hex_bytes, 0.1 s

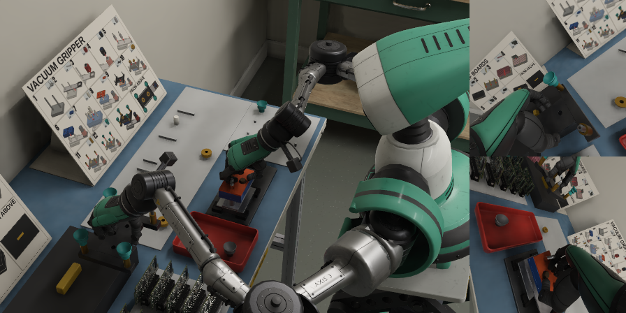R 22 1094 1148, -4 97 24, -98 1 -21, 9, tips 17 30 107, 17 65 108, 6 43 74, -10 40 66, -21 39 60. L -234 1048 933, 1 100 0, 93 -1 -36, 50, tips 15 -13 124, 24 -78 125, 6 -78 126, -10 -42 56, -22 -41 51. Base. Camera 1169, 0 66 75, 100 0 0

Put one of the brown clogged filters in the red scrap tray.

800800800800800800EEE8008258068057D9800800800800800800800800800800800800800800800800A12800800800800800800800800800800800800800800800800800800
